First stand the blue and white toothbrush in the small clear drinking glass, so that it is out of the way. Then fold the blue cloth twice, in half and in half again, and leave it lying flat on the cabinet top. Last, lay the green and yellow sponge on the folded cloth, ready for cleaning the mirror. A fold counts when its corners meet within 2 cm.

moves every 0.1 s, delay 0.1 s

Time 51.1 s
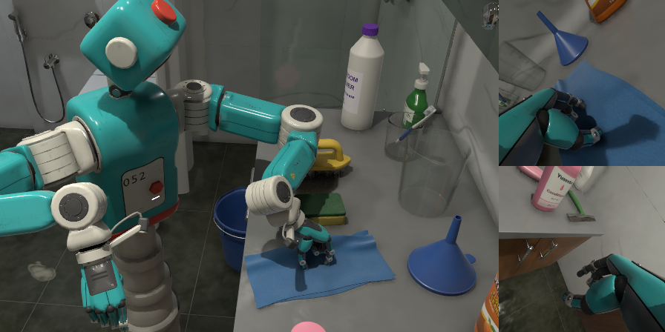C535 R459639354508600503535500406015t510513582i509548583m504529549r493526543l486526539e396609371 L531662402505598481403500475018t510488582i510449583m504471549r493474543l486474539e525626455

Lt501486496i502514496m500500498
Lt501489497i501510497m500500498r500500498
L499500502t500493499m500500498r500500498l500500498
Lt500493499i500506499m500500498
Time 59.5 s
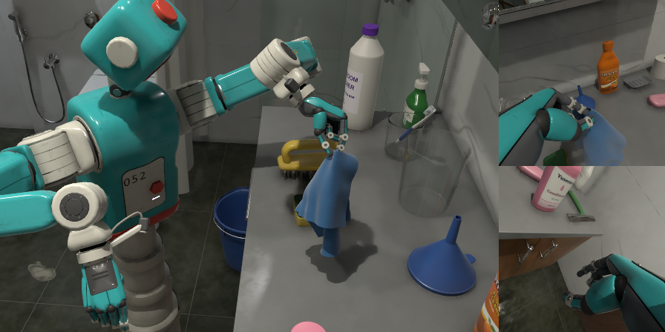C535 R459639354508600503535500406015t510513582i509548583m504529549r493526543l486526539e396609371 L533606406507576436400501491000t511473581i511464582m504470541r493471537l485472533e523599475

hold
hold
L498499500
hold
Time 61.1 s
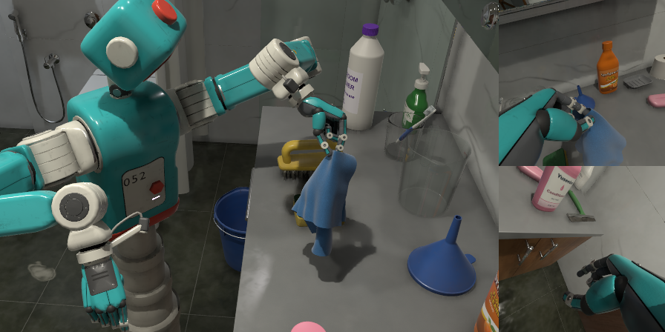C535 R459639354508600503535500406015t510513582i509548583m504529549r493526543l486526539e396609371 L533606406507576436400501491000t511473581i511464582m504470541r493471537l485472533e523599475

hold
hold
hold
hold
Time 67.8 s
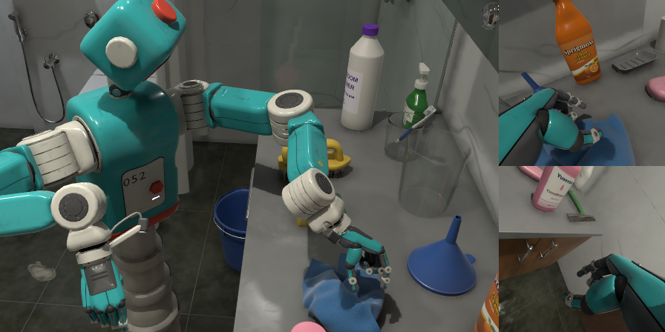C535 R459639354508600503535500406015t510513582i509548583m504529549r493526543l486526539e396609371 L546643374508585448401503490021t510490582i510448583m504471548r493473543l486474537e520612443

L503498518511515496500l500500501
L503498519511515496500l500500501
L503498519510516496500
L504498518510516496500
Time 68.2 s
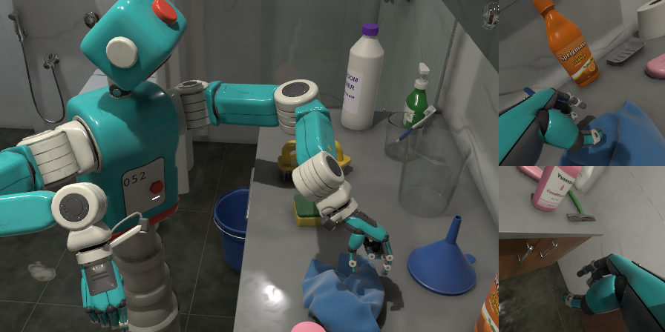C535 R459639354508600503535500406015t510513582i509548583m504529549r493526543l486526539e396609371 L548642381503592460401509514020t510490582i510448583m504471548r493473544l486474539e523610451

L505497518510515495500
L504497517510515496500
L503498518511516496500
L503499518511516496500
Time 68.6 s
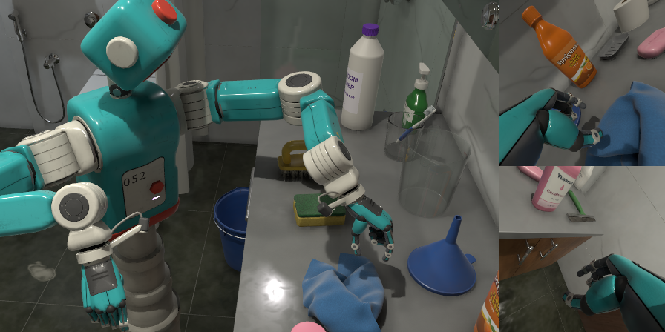C535 R459639354508600503535500406015t510513582i509548583m504529549r493526543l486526539e396609371 L550641388501597474408511537020t510490582i510448583m504471548r493473544l486474539e525609458

L504499518510515496500e501496511
L504498518510515496500
L504497518510515495500
L503497517511516495500
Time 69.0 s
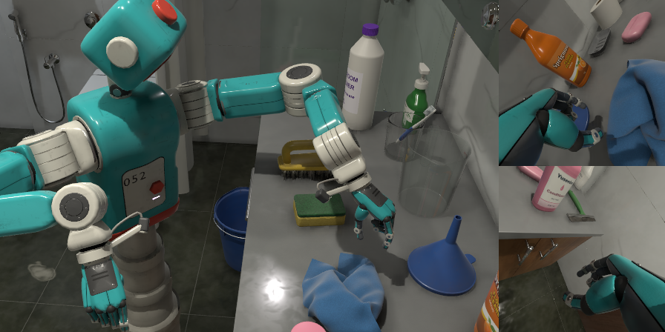C535 R459639354508600503535500406015t510513582i509548583m504529549r493526543l486526539e396609371 L552641396503599489419509558020t510490582i510448583m504471548r493473544l486474539e526608464

L502498517511516496500
L502498517510514496500
L501498516508512497500
L500499512506509498500
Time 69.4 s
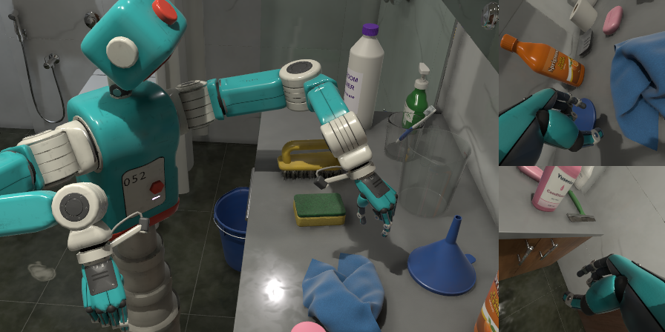C535 R459639354508600503535500406015t510513582i509548583m504529549r493526543l486526539e396609371 L553640403508600503434503575020t510490582i510448583m504471548r493473544l486474539e526608468

L500500507504506498500
L500500505503504499500
L499500504502503499500
hold
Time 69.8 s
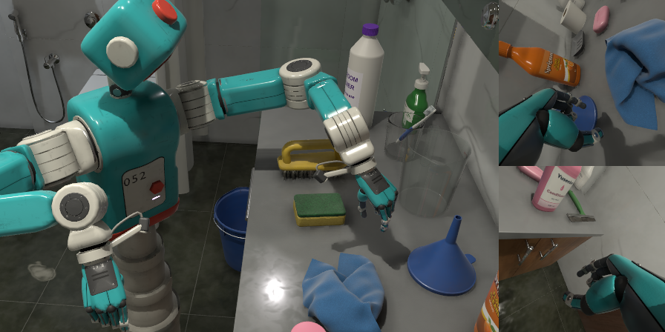C535 R459639354508600503535500406015t510513582i509548583m504529549r493526543l486526539e396609371 L554640406510599508441500581020t510490582i510448583m504471548r493473544l486474539e526608470

L499499502
hold
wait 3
L498500500
hold
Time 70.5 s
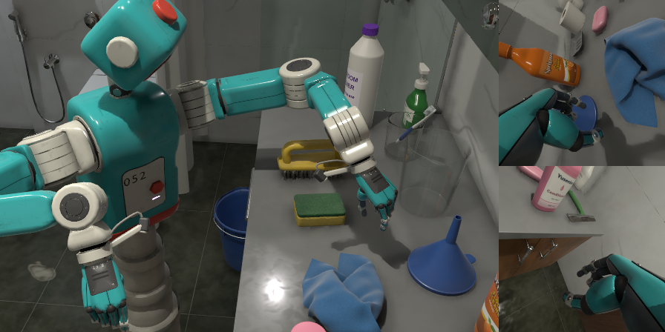C535 R459639354508600503535500406015t510513582i509548583m504529549r493526543l486526539e396609371 L554640406511599508442500581020t510490582i510448583m504471548r493473544l486474539e526608471

hold
hold
R506500507501500499500t500497500i500502500 L500499501500499500500
R515501514501499497500 L501498502500497500500
R527502522502498496500t500498500 L503497503500495501500
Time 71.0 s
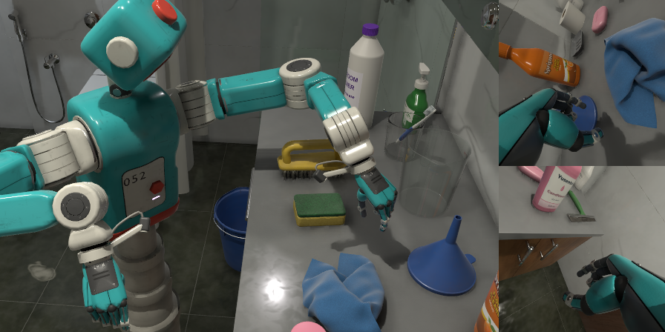C535 R460639355509600504535500406016t510513582i509549583m504529549r493526543l486526539e397608371 L554640406511599508441500581020t510490582i510448583m504471548r493473544l486474539e526608470

R536504528503498494500e534491494 L504497504499494501500
R542505533503498493500e542490496 L505497503499494500500
R543504535503498493500 L506496503499493500500
R543504534503498492500 L505495503499493501500
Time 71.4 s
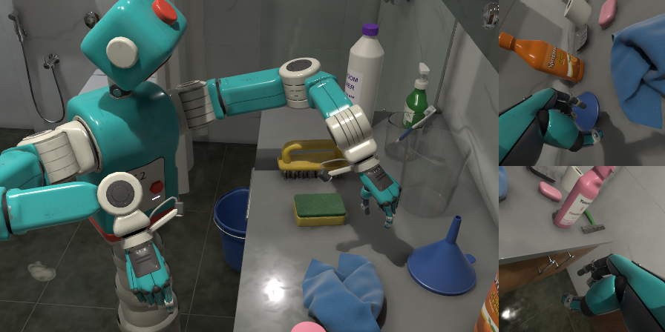C535 R475641366516598507537501407019t510511582i509550583m504529549r493526543l486526539e409605369 L556639407509599508435500576020t510490582i510448583m504471548r493473544l486474539e526608470

R543504532503498492500 L504495504499492501500
R544505531503498492500 L505496504500492501500
R545505531504498491500 L505496503500492500500
R545507531504498492500 L504496503499493500500
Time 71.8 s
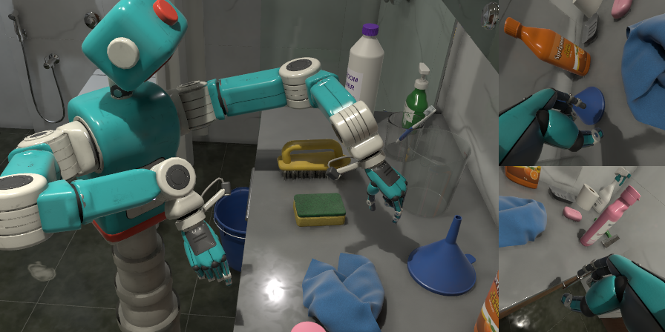C535 R494643380526596512540501408019t510511582i509550583m504529549r493526543l486526539e429605370 L559638408507599508427500568020t510490582i510448583m504471548r493473544l486474539e526607469

R545509530503498493500 L503496502499495500500
R545512527502498494500 L502497502499496501500
R544516522502498494500 L502498502500496500500
R542518518502499494500 L501498501500496500500
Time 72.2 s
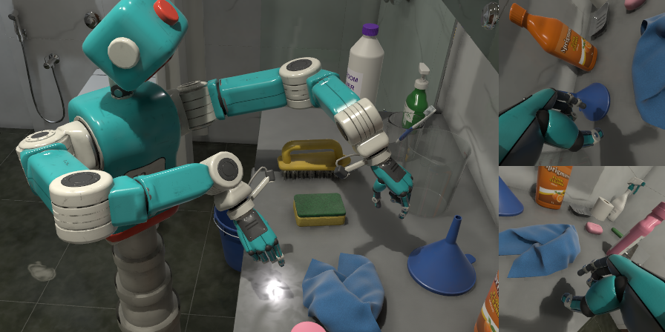C535 R514647393535592518543501410019t510511582i509550583m504529549r493526543l486526539e447609378 L561636409506600507421500562020t510490582i510448583m504471548r493473544l486474539e526607468

R538516516502499495500e529524527 L500498501500496500500
R528512512501499496500e521524522 L500498501e499497495
R517508507500499497500e513521515 L499498501500498500500
R507504502 L498498500
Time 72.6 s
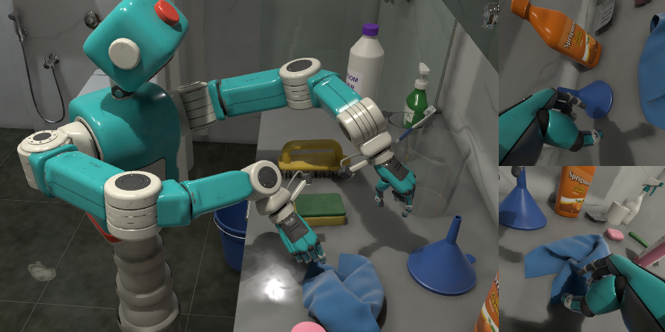C535 R530653400540589521544501410019t510511582i509550583m504529549r493526543l486526539e459618388 L562636409505600508418500558020t510490582i510448583m504471548r493473544l486474539e525606467

L498499500
hold
hold
hold
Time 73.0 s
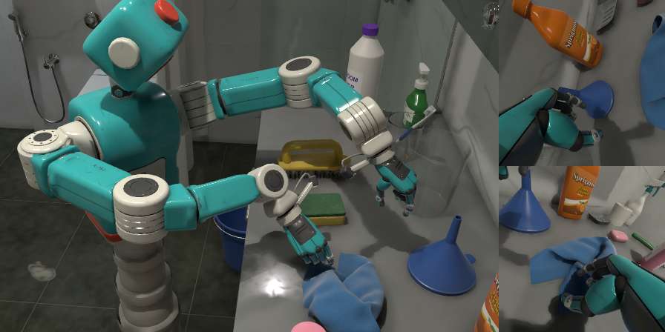C535 R533655401542588521545500411019t510511582i509550583m504529549r493526543l486526539e460620390 L562636409505600508418500557020t510490582i510448583m504471548r493473544l486474539e525606467

hold
R497499500
R496499499 L497499501
hold
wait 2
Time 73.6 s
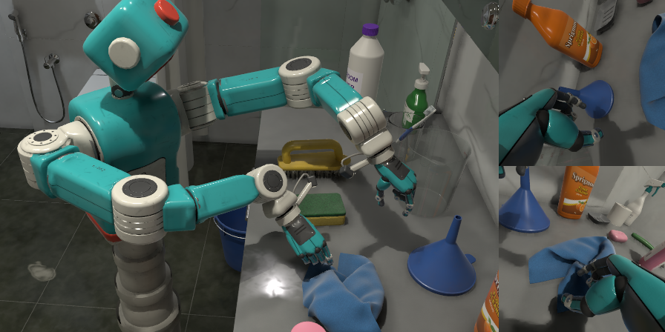C535 R533655400542588521545500411019t510511582i509550583m504529549r493526543l486526539e460620389 L562636409505600508418500557020t510490582i510448583m504471548r493473544l486474539e525606467

R497507499
R495514497
R495515498e498515499
R496511499e498515500
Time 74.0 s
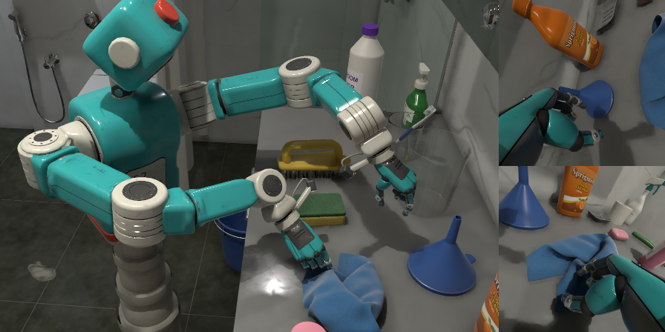C535 R533657400542588521545500410019t510511582i509550583m504529549r493526543l486526539e459622389 L562636409505600508418500557020t510490582i510448583m504471548r493473544l486474539e525606467

R497510499
R498508499
R498505500
R498501500
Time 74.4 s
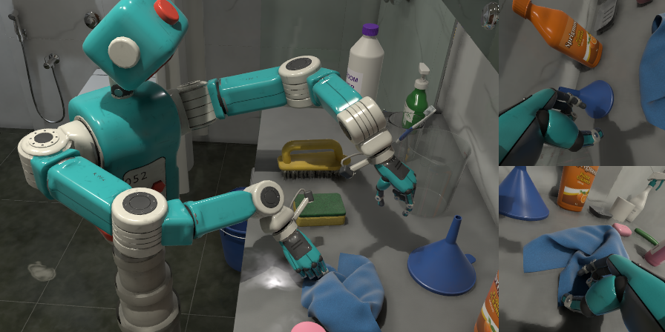C535 R532662399542588521545500411019t510511582i510550583m504529549r493526543l486526539e459626389 L562636409505600508418500557020t510490582i510448583m504471548r493473544l486474539e525605467

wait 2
Rt499501500i500498500
Rt500507499i501494499
Rt500512498i501488498m500500498r500500498l501500499
Rt501516496i502486496l501500498
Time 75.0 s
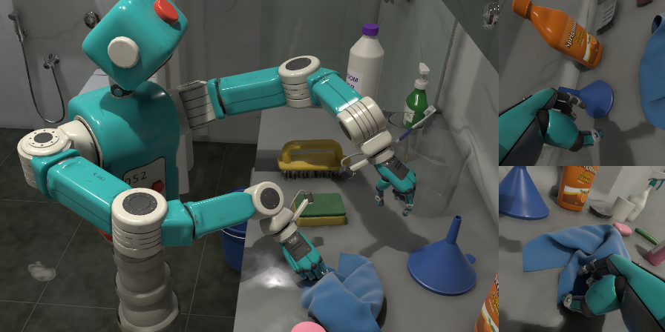C535 R532663399542588521545500411017t511512582i510549583m504529549r493526543l486526539e459626389 L562636409505600508418500557020t510490582i510448583m504471548r493473544l486474539e525605467

Rt500513497i501488497m500500498
Rt500509498i501492498m500500498r500500498l500500498
Rm500500498
Rt500507498i501494498m500500498r500500498l500500498
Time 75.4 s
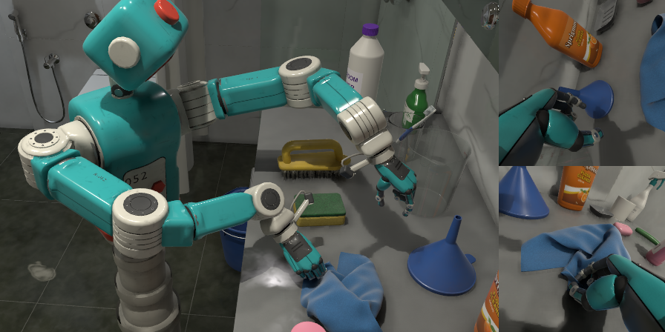C535 R532663399542588521545500411000t511526580i511536580m504529546r493526541l486526537e459627389 L562636409505600508418500557020t510490582i510448583m504471548r493473544l486474539e525605467

Ri501493498m500500498r500500498
Rt500508497m500500498
Ri501492497m500500498r500500498l500501499
Rt500509497m500500498r500501499
Ri501492497
Rm500501499l500501499
Rt501510496i502491496r500501499
Ri502490496
hold
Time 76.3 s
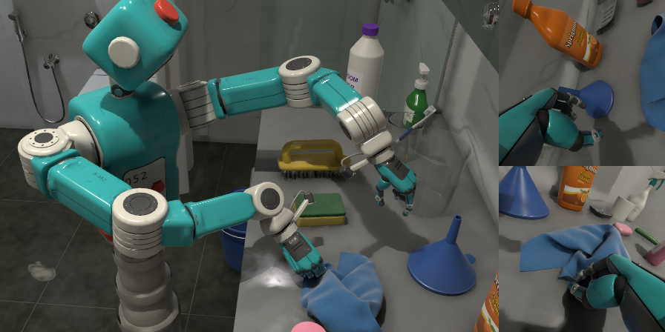C535 R532663399542588521545500411000t511526581i512536581m504530542r494527538l486528534e459627389 L562636409505600508418500557020t510490582i510448583m504471548r493473544l486474539e525605467

Rr500501500
R497499500
R491493498t500511496 L498501500
R485488496 L497503500
R483488495500499500500 L493507500499501501500
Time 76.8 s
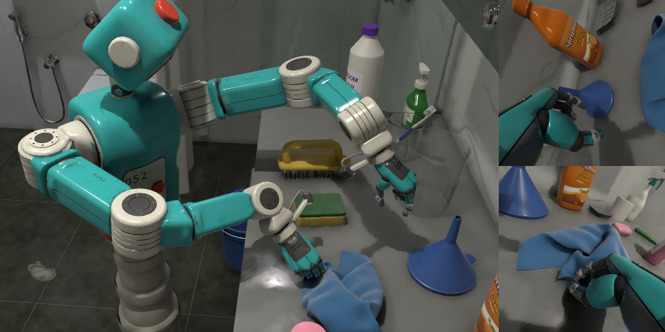C535 R531662399542589521545500410000t512526581i513536582m504530542r494528537l486528534e458626388 L562636409505600508418500557020t510490582i510448583m504471548r493473544l486474539e525606467

R482490494500498501500i500489495 L489511499498502501500
R478494493499495502500 L483518497496503502500
R473497492498493502500 L477524495495503504500
R473498491498492503500 L474526495494504504500
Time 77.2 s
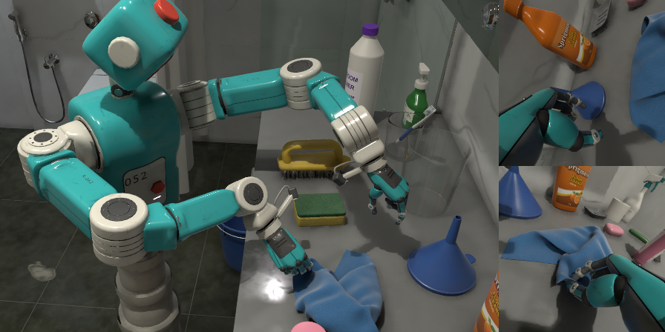C535 R524658396540589522548500412000t512526581i515535582m504530542r494528537l486528534e452623381 L558641408503600504419500559020t510490582i510448583m504471548r493473544l486474539e526608469

R475498492499493503500i497491496 L476525495494504504500
R481498494499495502500 L482520496496503503500
R487499496499496501500 L488514496498502502500
Rt502511495i500490495 L493507498
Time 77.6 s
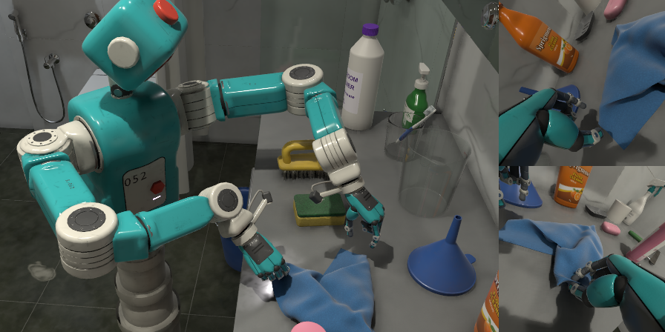C535 R514657392535591523556500417000t510526581i513535582m504530542r494528537l486528534e444622374 L549651406498600497422500563020t510490582i510448583m504471548r493473544l486474539e527612472

hold
Ri499490495 L498499501499500500500
R498499500t501510496i496492496
hold
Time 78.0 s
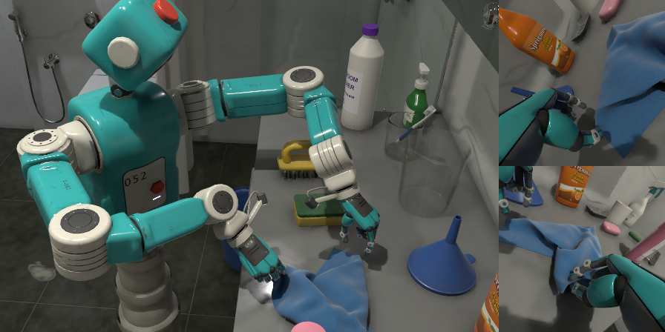C535 R513658392534591524558500418000t509528580i517534581m504530542r494528537l486528534e443622374 L548653405497600496423500564020t510490582i510448583m504471548r493473544l486474539e527613472

Ri498491496
hold
L498500500500501500500t500498500i500502500
Ri500490495 L497501501500504500500t500499500i500501500
L496502501500507500500
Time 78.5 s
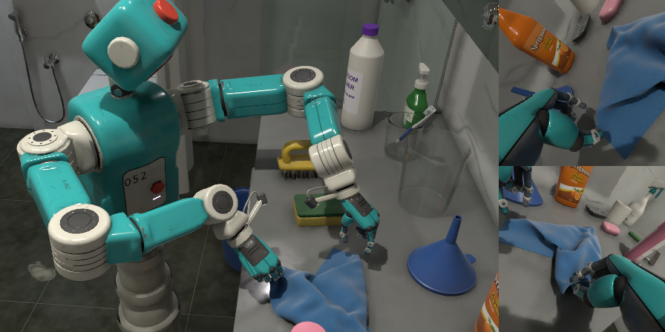C535 R512657392534591524558500418000t507528580i513535582m504530542r494528537l486528534e442622374 L548653405497600495423500564020t510490582i510449583m504471548r493473544l486474539e527613472

L495504502500511500500
Ri496493496 L494506502500514500500e500501501
Ri496494497 L493507502500516501500
Ri497493497 L492508502500517501500
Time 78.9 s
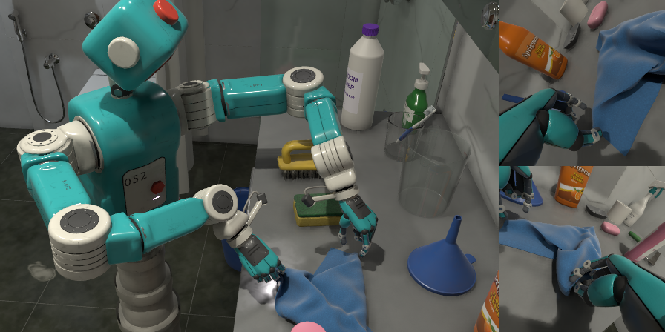C535 R513657392534591524558500418000t507531579i516533581m504530542r494528537l486528534e442622374 L547656405496600496434500575019t510489582i510449583m504471548r493473544l486474539e527614474

Ri501491496 L492508502500517500500
L492507503500516500500
L494506503500512500500
Ri496495497 L495506502500508500500
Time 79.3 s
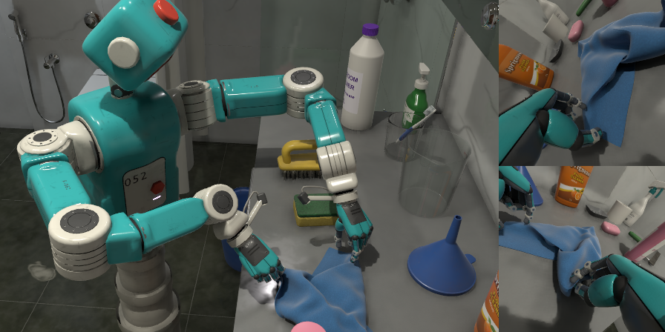C535 R513657392534591524558500418000t507532579i516531580m504530542r494528537l486528534e442622374 L544659406494600497454500589019t510489582i510449583m504471548r493473544l486474539e527616475

Ri496496498 L496508500
Ri497494497 L497509500500501501500
Ri500492496 L497506500
hold
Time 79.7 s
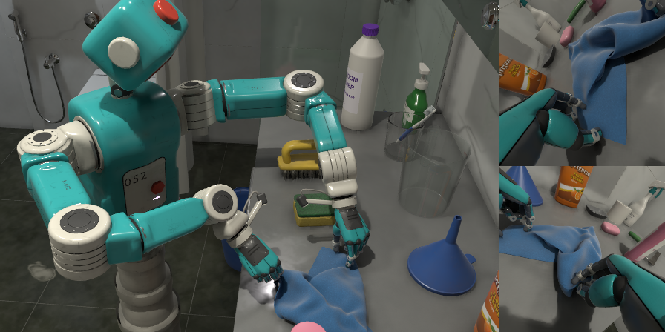C535 R512657392534591524558500418000t503532578i512533581m504530542r494528537l486528534e442622374 L543662406493600497460500592019t510489582i510449583m504471548r493473544l486474539e527617476

hold
Lt500496500i500504500
L498502501501500500500t501494499i501506499
Lt501489498i502511498m500500499r500500498l500500499
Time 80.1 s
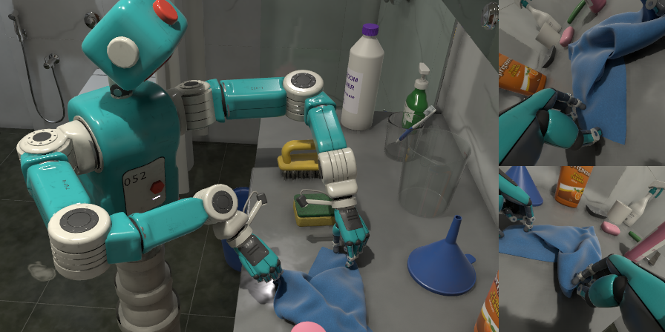C535 R512657392534591524558500418000t503532578i512532581m504530542r494528537l486528534e443622374 L543662406493600497460500592017t510488582i509450583m504471548r493473544l486474539e527617475

Lt501486496i502516496m500500498l501500498
Lt500488497
L498501501t500492498i501508498m500500498r500500498
Lt500495499m500500498l500500498
